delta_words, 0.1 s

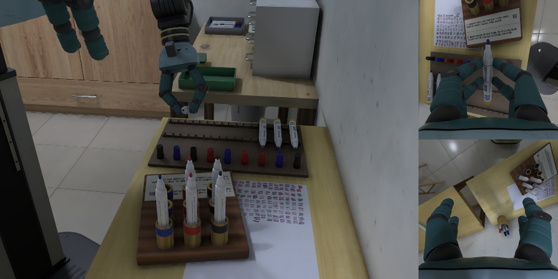R -151 103 293, 0 100 0, 55 0 84, 112, tips 19 -66 131, 19 66 131, -19 66 131, -19 -66 131. L -48 360 736, 16 88 -45, -98 18 2, 11, tips 19 13 131, 19 -14 131, -19 -14 131, -19 13 131. Base. Camera 1241, 0 51 86, 100 0 0

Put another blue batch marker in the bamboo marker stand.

R right 0 tipaway 0 L left 4 up 18 near 50 tipnear 15 ccw 2 tipright 4 close 11t500490495i500518492m500515494r500486494 B500500500
